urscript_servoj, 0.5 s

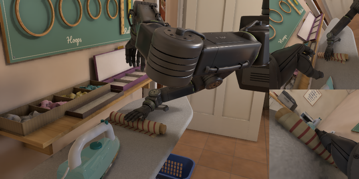R joints 40 14 -61 58 119 -46 -91, 508 67 872, 4 54 -84, 8 84 54, 24, tips 47 88 62, 22 121 81, 4 129 86, -15 122 81, -33 103 72. L joints 86 71 -68 127 92 -69 12, 432 195 1195, 0 0 -100, -70 71 0, 62, tips 12 -2 104, 18 -77 106, 3 -76 105, -11 -76 103, -23 -76 91. Torso joints 829. Base. Camera 37 911 1366, 48 -82 -30, -87 -50 0
servoj([0.6966, 0.2492, -1.0560, 1.0127, 2.0774, -0.7991, -1.5967]) # right
rq_move(178) # right
set_thumb([0.047, 0.088, 0.062]) # right
set_index([0.022, 0.121, 0.081]) # right
set_middle([0.004, 0.129, 0.086]) # right
set_ring([-0.015, 0.122, 0.081]) # right
set_little([-0.033, 0.103, 0.072]) # right
servoj([1.5007, 1.2376, -1.1931, 2.2111, 1.6140, -1.2033, 0.2069]) # left
rq_move(59) # left
set_thumb([0.012, -0.002, 0.104]) # left
set_index([0.018, -0.077, 0.106]) # left
set_middle([0.003, -0.076, 0.105]) # left
set_ring([-0.011, -0.076, 0.103]) # left
set_little([-0.023, -0.076, 0.091]) # left
set_torso([0.829])
set_base([0.000, 0.000, 0.0000])

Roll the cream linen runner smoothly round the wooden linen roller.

servoj([0.7191, 0.1606, -1.0681, 0.9437, 2.0437, -0.7675, -1.5827]) # right
rq_move(169) # right
set_thumb([0.045, 0.085, 0.067]) # right
set_index([0.022, 0.120, 0.081]) # right
set_middle([0.004, 0.128, 0.086]) # right
set_ring([-0.015, 0.121, 0.081]) # right
set_little([-0.034, 0.103, 0.072]) # right
servoj([1.5007, 1.2368, -1.1930, 2.2070, 1.6159, -1.2039, 0.2036]) # left
set_index([0.018, -0.076, 0.106]) # left
set_little([-0.023, -0.077, 0.091]) # left
